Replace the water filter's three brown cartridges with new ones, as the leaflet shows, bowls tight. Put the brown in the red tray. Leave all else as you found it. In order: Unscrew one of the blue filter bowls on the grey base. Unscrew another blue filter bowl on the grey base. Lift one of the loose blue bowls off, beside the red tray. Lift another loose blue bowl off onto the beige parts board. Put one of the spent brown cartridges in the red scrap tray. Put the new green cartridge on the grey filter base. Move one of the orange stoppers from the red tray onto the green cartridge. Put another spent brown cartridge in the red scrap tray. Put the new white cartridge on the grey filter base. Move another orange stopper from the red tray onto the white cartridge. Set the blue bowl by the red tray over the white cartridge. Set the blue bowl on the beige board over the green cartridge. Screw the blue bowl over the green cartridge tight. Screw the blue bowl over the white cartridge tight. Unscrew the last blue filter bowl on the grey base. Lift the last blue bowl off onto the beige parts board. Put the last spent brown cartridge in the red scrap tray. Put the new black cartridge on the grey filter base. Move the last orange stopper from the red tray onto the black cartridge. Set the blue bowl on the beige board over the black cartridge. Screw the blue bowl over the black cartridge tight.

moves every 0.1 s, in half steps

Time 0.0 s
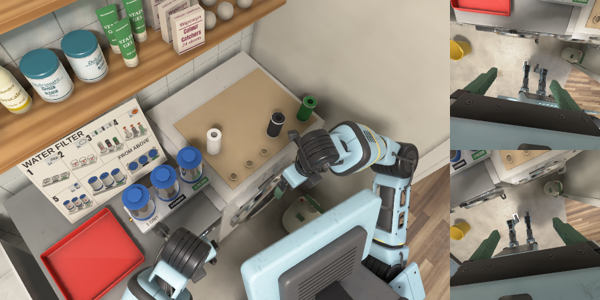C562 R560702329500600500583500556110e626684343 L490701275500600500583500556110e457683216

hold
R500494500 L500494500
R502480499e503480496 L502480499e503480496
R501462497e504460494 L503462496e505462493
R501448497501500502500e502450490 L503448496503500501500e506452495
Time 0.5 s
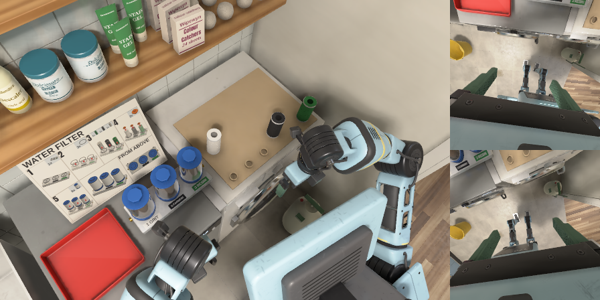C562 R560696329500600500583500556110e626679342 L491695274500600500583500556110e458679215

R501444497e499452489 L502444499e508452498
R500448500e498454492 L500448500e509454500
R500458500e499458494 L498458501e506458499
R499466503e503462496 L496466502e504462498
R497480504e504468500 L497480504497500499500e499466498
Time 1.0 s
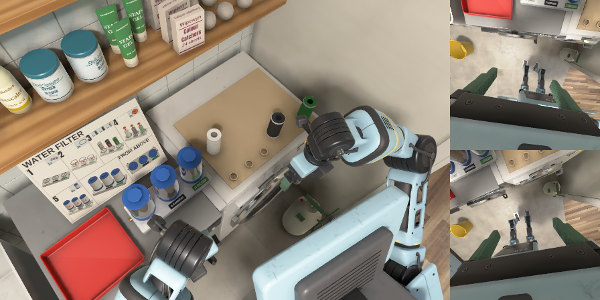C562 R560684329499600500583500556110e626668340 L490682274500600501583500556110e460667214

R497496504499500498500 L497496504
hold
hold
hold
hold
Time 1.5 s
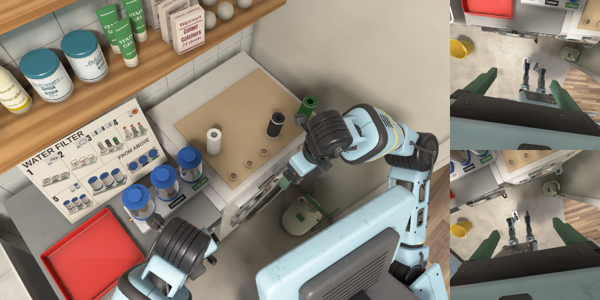C562 R560684329500600500583500556110e627666340 L490683274500600500583500556110e459665214

B502500501
R500500500 B510502503
B523505507
B536508512
B548511516
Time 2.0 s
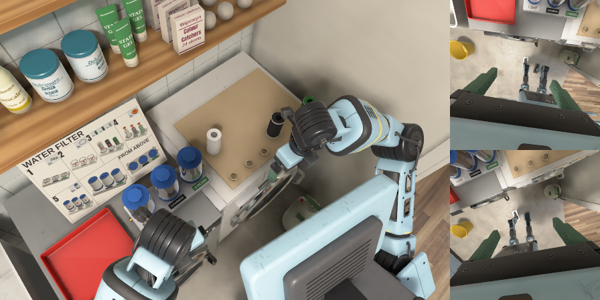C562 R549684336500600500581500558110e618666347 L481683279500600500581500558110e453665218

B556512518
B560513519
B560514520
B558513519
L501500497 B553512517
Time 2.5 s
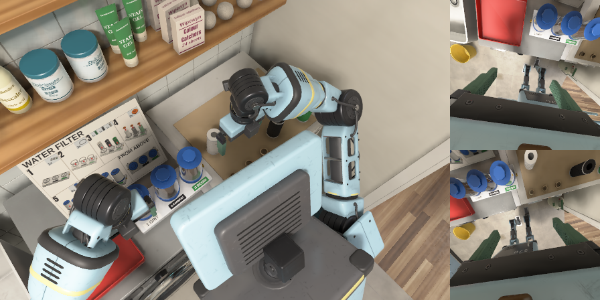C562 R516684356500600500577500564110e585666371 L452683294500600500577500564110e430665230

B545510515
B534507511
B521504507
hold
hold
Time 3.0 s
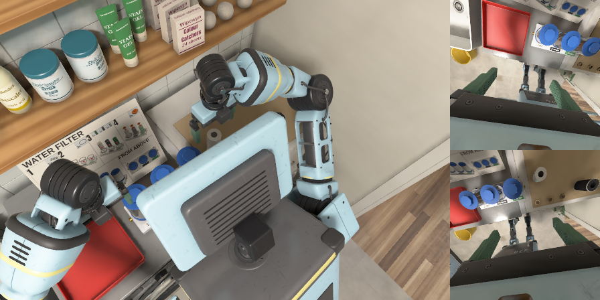C562 R503684363501600500575500566110e568666382 L441683300501600500575500566110e418665236

hold
hold
hold
hold
hold
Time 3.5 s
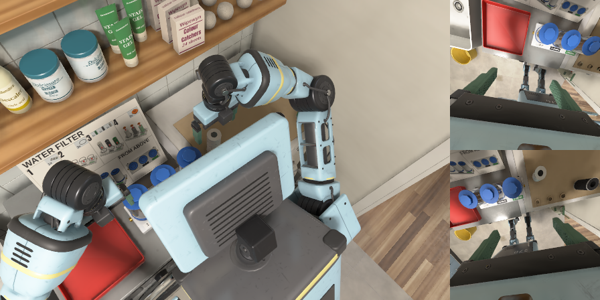C562 R503684362500600500575500566110e569666381 L441683299500600500575500566110e419665235

hold
hold
hold
R496496502500524500460 L498494505500522500460e504494503
R494492501500550500460 L500490509500548500460e508490507
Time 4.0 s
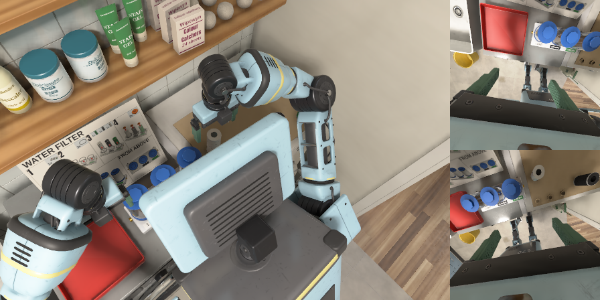C562 R503683363500600500583500556100e569665381 L441682300500600500582500557096e419665236

R488500504500570500460 L501498520500570500463e503498519
R481512507500586500473 L500512531500584500500e496512531
R474520511500594500500 L496526540500592500500e489522539
R470528511500594500500 L496534545500594500500e486528543
R470530511501594502500 L497540547500594500500e487532545
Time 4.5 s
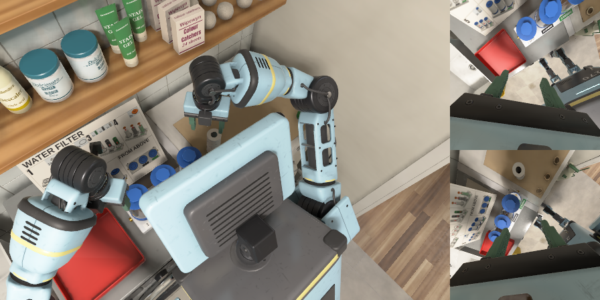C562 R497688365501600500598499479066e568661378 L441687309500600500598500480066e418668244

R471534510501594502500 L499546546501592502500e488534542
R471538510500596500500 L499548546501592502500e494522532
R471540510500596500500 L499550546500594500500e499516528
R472542512500594500500e484508504 L496554545500594500500e498514523
R476544510500594500500e483512506 L497554542502592499500e497520524
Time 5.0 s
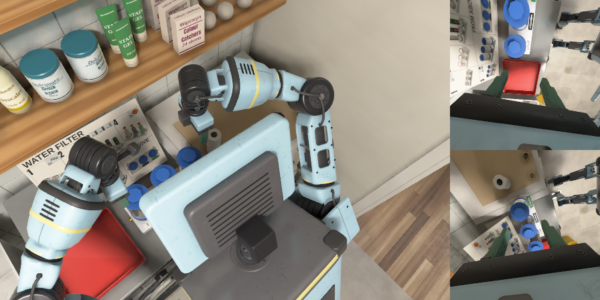C562 R489699368501600499545499411066e564660376 L440701321500600500548500412066e416674254

R477544507501594502500e486516512 L498554539502592499500e497516520
R482546505501596502500e489514510 L498560535500594500500e494524523
R486546503500596500500e490518512 L499558530501594502500e492534524
R487548505500594500500e489516510 L500562527500594500500e490546523
R488546504500594500500e491520514 L498562523500594500500e489544522
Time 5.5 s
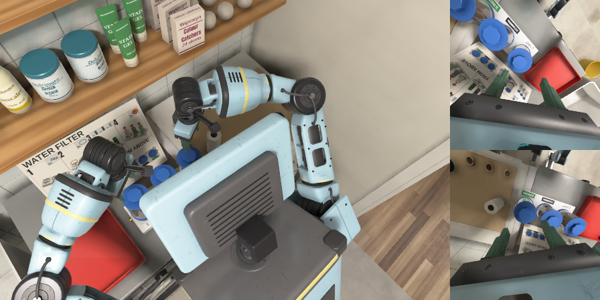C562 R485711369500600500459500409066e561664379 L440717330500600500464500407066e414682260

R490546503500596500500e494514510 L499562521500592500500e489544517
R493550504500596500500e494518510 L501566515500592500500e487546514
R493550504500594500500e494516510 L501564511502590499500e488544508
R493550504500594500500e496508505 L499554507502576499500e490536503
R494548501500596500500 L499542503500558500500
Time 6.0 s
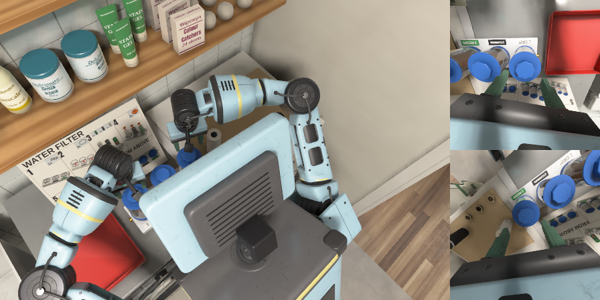C562 R483725370500600500403500474066e559668381 L440733333500600500409500459066e411693263

R497550499500596500500e495508503 L500526500500534500500
R500548500500592500500e496514509
R500542500500578500500e496510506
R498532501500560500500
R500518500500534500500
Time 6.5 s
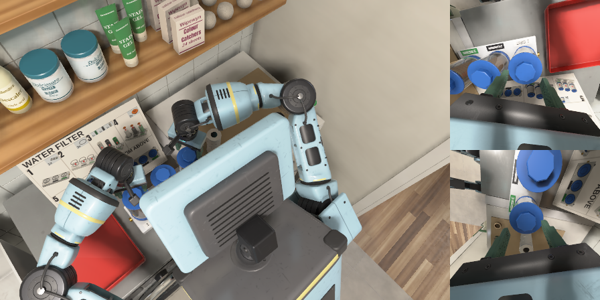C562 R482736370500600500410500543066e558670382 L440735333500600500405500469066e411696264

R500504500
hold
L500500500
R500504500 L500504500
R499524503 L498524501
R499544507 L498546501
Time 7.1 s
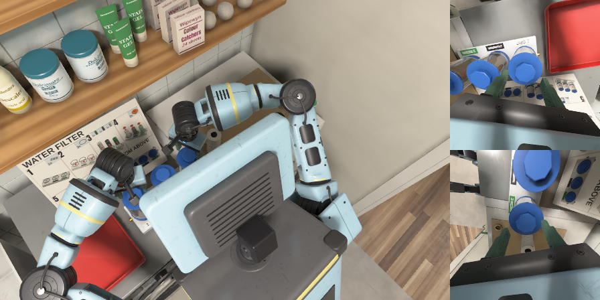C562 R482738370500600500410500544066e558671382 L440737333500600500405500468066e411697264

R498548505 L499550503
R499538503 L500540504
R500522500 L501522502
L502508499
hold
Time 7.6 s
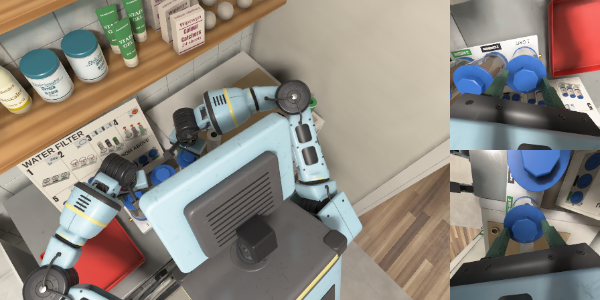C562 R482746371500600500410500544066e557674384 L440746334500600500405500468066e410701264

L500500500
R500500500500500500460 L500500500500500500460
R500500500500500500460 L500500500500500500460
R500500500500500500460 L500500500500500500460
R500500500500500500460 L500500500500500500460
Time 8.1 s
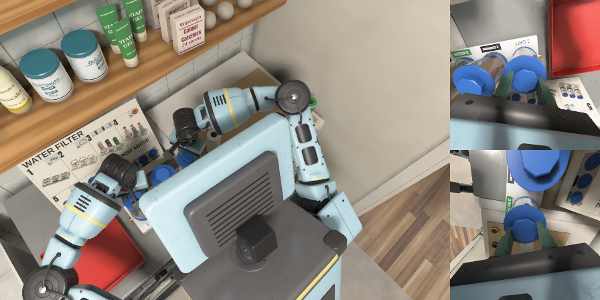C562 R482746371500600500410500544046e557674384 L440746334500600500405500468046e410702264

R502500499500492500490 L500500500500492500490
R502498499500456500490 L500500500500454500490e502488499
R502498499500414500490 L500500500500414500490
R502498499500394500500 L500500500500394500500
R502498499500390500500e501520511 L500498500500392500500e502488499
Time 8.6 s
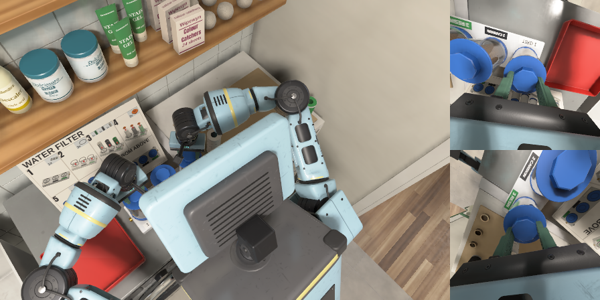C562 R482746371500600500400500495046e557678386 L440746334500600500434500425046e410700263

R502498499500390500500 L500498500500392500500
R502498499500392500500 L500498500500392500500
R502498499500392500500 L500498500500392500500e502486499
R502498499500390500500 L500498500500392500500
R502498499500390500500e504514507 L500498500500392500500e504484495
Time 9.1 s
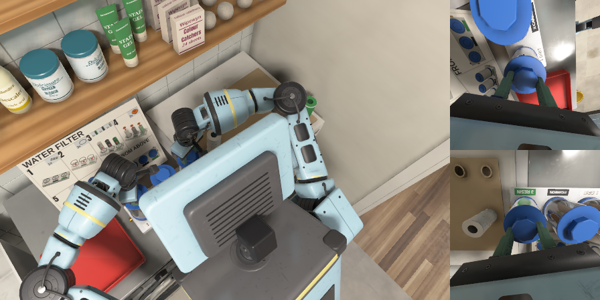C562 R482746371500600500451500413046e556684389 L440746334500600500528500404046e410696263

R503498501500392500500 L499498498500394500500
R503498501500392500500 L499498498500394500500
R503498501500390500500 L500498500500392500500e502486495
R504498503500390500500 L499498498500392500500
R504498503498392501500 L499498498500392500500e504480494
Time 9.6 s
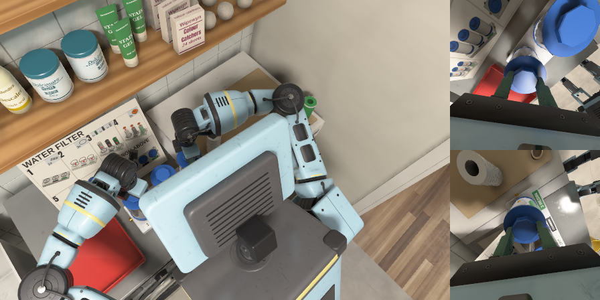C562 R482746370500600500548500412046e556689390 L440746334500600500596500471046e411693262

R504498503498392501500e503514505 L499500498500392500500
R504498503498392501500 L501500497500392500500
R504498503498392501500 L501500497500392500500
R502498504498390501500 L501500497500392500500e504482495
R502498504500390500500 L501500497500392500500
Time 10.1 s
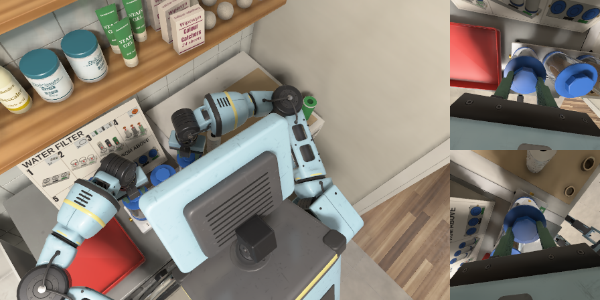C562 R482746370500600500600500493046e556693392 L440745334500600500575500566046e412689262

R502498504500392500500e505512504 L501500497500392500500
R502498504500392500500 L502500499500394500500e508478498
R501498502500392500500 L502500499500392500500
R499498503500392500500 L502500499500392500500
R499498503500398500500 L500500500500400500500e508480498
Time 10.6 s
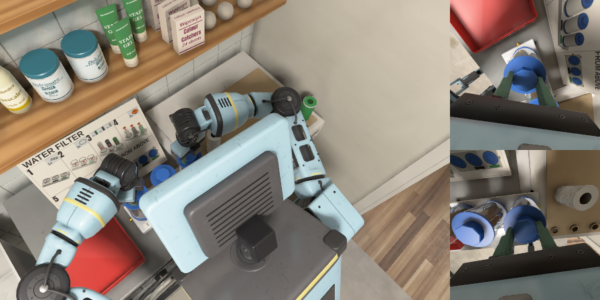C562 R482746370500600500560500580046e556697393 L440745334500600500485500599046e414684261

R499498503500436500500 L500500500500438500500
L500500500500478500500
R498498501500496500500 L500500500500496500500
hold
hold
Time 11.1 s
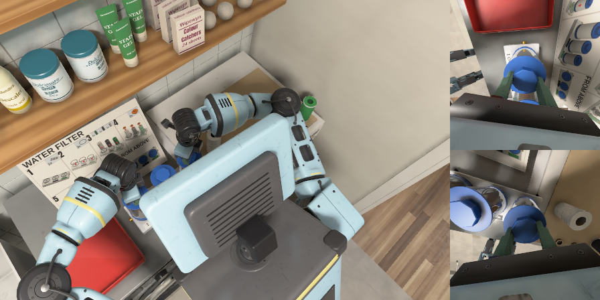C562 R482745371500600500534500594046e556698393 L440745334500600500458500591046e415682261

R498498501500502500518 L500500500500500500518
hold
hold
R500500500
R500500500500506500500 L500500500500508500500
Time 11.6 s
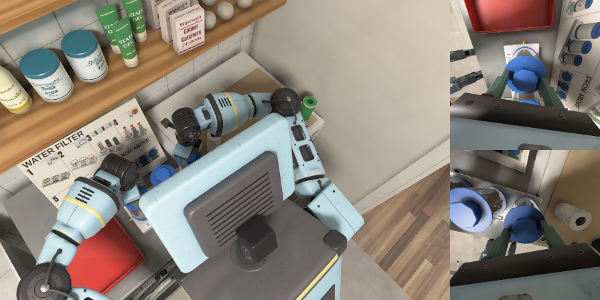C562 R482745371500600500535500594064e556698393 L440745334500600500458500591064e415682261

R500500500500542500500 L500500500500544500500
R500500500500582500500e502488499 L500500500500582500500
R500500500499602498500 L500500500500600500500
R500500500499606498500e500482496 L500500500500606500500e494516501
R500502500500606500500 L500500500500606500500
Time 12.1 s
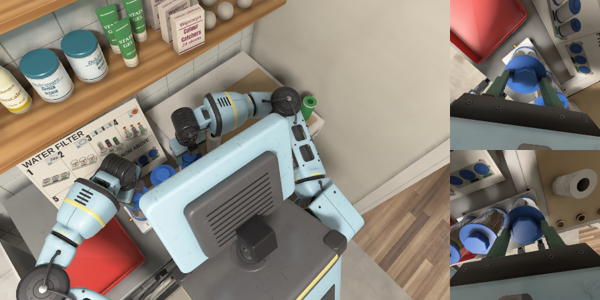C562 R482745371501600500587499549064e556695392 L440745334500600500527500596064e413686261

R500500500501606502500 L502500499500604500500
R500500500500606500500 L500500500500604500500e496512502
R500500500500604500500e502480495 L498500501500606500500
R500500500500604500500 L500500500500606500500
R500498500500606500500 L501500497500606500500
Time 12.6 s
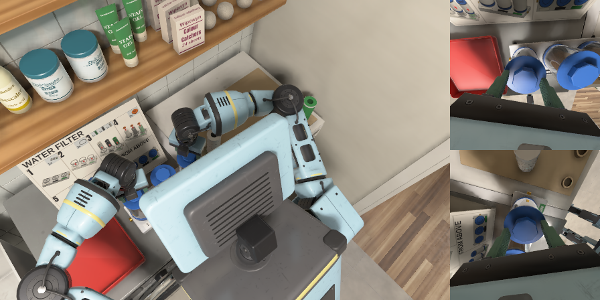C562 R482745371500600500589500455064e556691391 L440745334500600500595500531064e412690262

R500500500500606500500 L500500500500606500500
R500500500500604500500e502482495 L500500500500604500500e497512504
R500500500500604500500 L500500500500604500500
R500498500501606502500 L500500500501606502500
R500502500500606500500 L500502500500606500500e499510503
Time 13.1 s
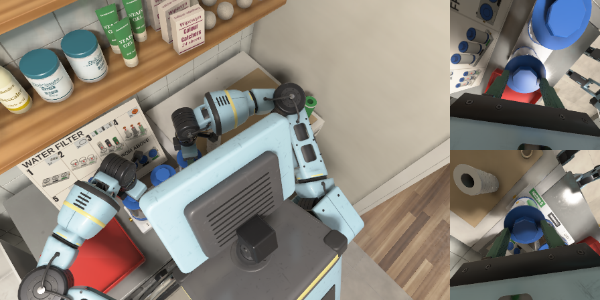C562 R482745371500600500512500401064e557687390 L440745334500600500578500438064e411695262

R500500500500606500500e500478491 L500500500500604500500
R500500500500606500500 L500498500500604500500
R500498500500604500500 L500500500500606500500
R500500500500604500500e497480490 L500502500500606500500e499512503
R500500500500606500500 L501502502500606500500
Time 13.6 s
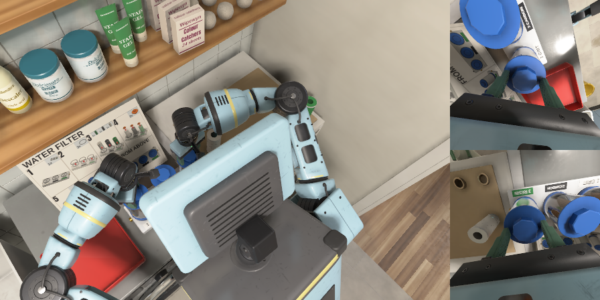C562 R482745371500600500424500435064e557681388 L440745334500600500492500400064e410698263

R500500500500606500500 L500500500500604500500
R500500500500604500500e498476488 L500500500500604500500e496508502
R500500500500604500500 L500500500500606500500
R500498500500598500500 L500500500500598500500
R500500500500562500500 L500500500500562500500
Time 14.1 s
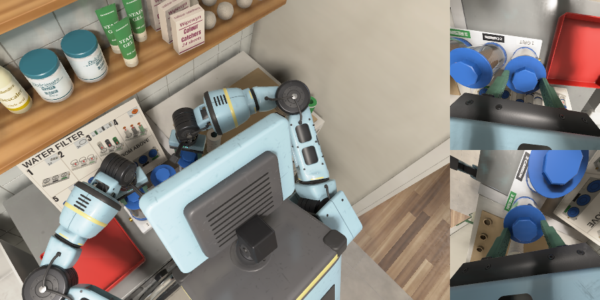C562 R482745371500600500403500525064e557676385 L440745334500600499414500450064e410701264

R500500500500522500500
hold
hold
R500500500500500500460 L500500500500500500460
R500500500500500500460 L500500500500500500460
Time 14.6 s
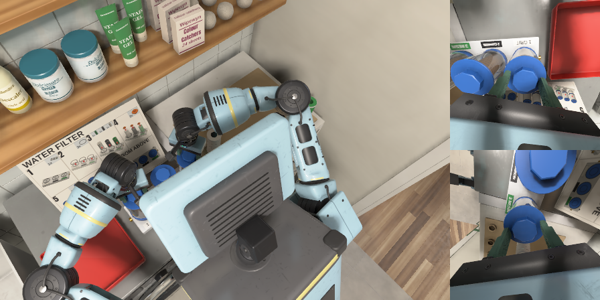C562 R482745371500600500406500535054e557675384 L440745334500600500409500458051e410701264

R500500500500500500460 L500500500500500500460
R500500500500500500460 L500500500500500500460
R500500500500500500490 L500500500500500500490
R500500500500500500490 L500500500500500500490
R500500500500476500490 L500500500500476500490e500490496
R500500500500432500500e501510506 L500500500500434500500
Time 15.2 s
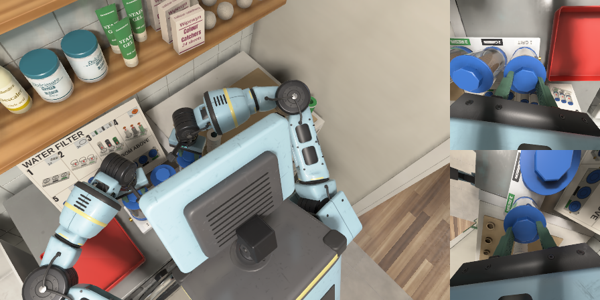C562 R482745371500600500402500522046e557675385 L440745334500600500415500447046e410700264

R500500500500402500500 L500500500500402500500
R500500500500394500500 L500500500500394500500
R500500500500394500500 L500500500501392502500e501490497
R500500500500392500500 L499500498501392502500
R500500500500392500500 L499500498501392502500e500486496
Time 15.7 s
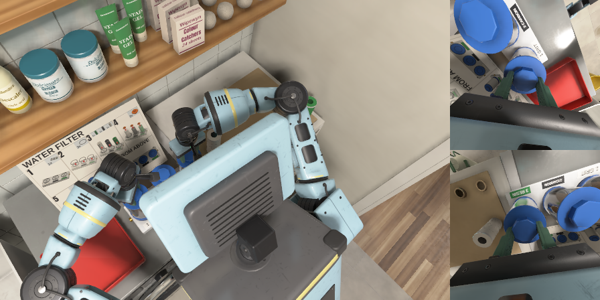C562 R482745371500600500422500438046e557681388 L440745334500600500488500401046e410698263

R500500500500392500500e499516507 L499500498501392502500
R500500500500392500500 L499500498501392502500
R500500500500392500500 L499500498501392502500
R500500500500392500500 L499500498501392502500e504484500
R500500500500394500500 L499500498500394500500
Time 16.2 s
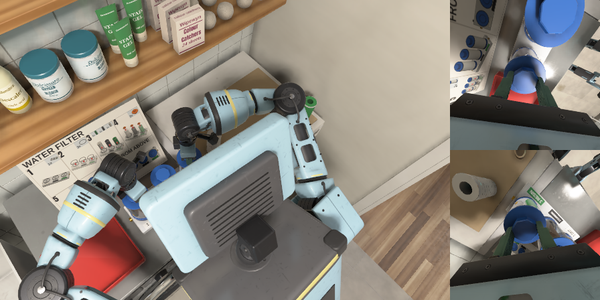C562 R482745371500600500520500402046e557687390 L440745334500600500584500445046e411694262

R500500500500394500500e503514505 L499500498498394501500
R500500500500392500500 L499500498498392501500e504480495
R500500500500392500500 L499500498498392501500
R501500502500392500500 L499500498498392501500
R500500500500392500500 L501500497498392501500e506480499
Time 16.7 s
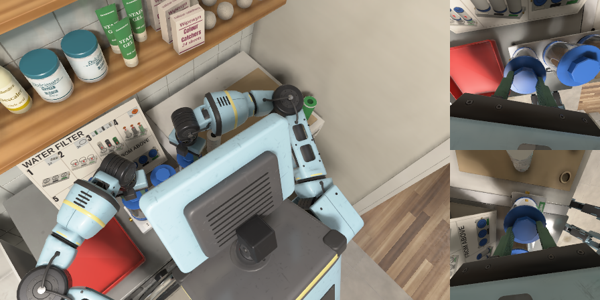C562 R482745371500600500593500464046e556691391 L440745334500600500591500541046e412690262

R500500500500392500500 L501500497498392501500
R500500500500392500500e496510502 L501500497498392501500
R500500500500392500500 L501500497500392500500
R500500500500392500500 L501500497500394500500e509478500
R500500500500394500500 L501500497500394500500
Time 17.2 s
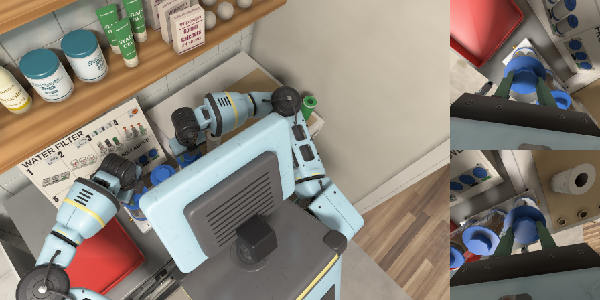C562 R482745371500600500580500560046e556695392 L440745334500600500515500599046e413685261

R500500500500394500500e499510503 L502500499500392500500
R500500500500392500500 L502500499500392500500
R500500500500416500500 L502500499500416500500
R500500500500458500500 L502500499500460500500
L502500499500490500500
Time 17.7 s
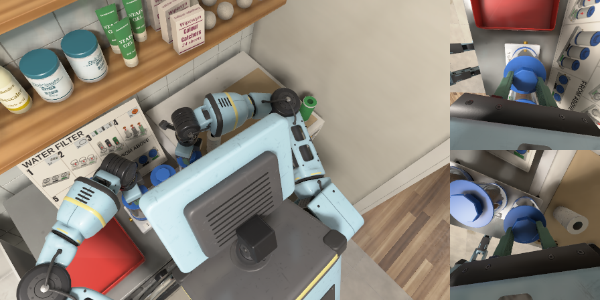C562 R482745371500600500525500597046e555698393 L440745334500600500449500586046e415682261

hold
hold
R500500500500500500518 L502500499500500500518
hold
hold
